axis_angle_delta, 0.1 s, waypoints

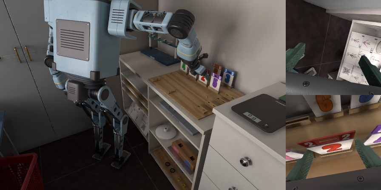R 271 -652 852, 54 -36 -76, -56 -83 0, 85. L 132 298 441, 55 -22 -80, 66 -48 58, 110. Base. Camera -882 -819 1435, 74 39 -55, 45 -89 -3

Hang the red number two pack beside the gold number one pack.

right position: 0.0 0.0 0.0; rotation: -0.13 0.24 0.96 0.4; gripper: 4.5
left position: 0.0 0.0 0.0; rotation: 0.03 0.94 -0.34 0.4
base: 0.0 0.1 0.0
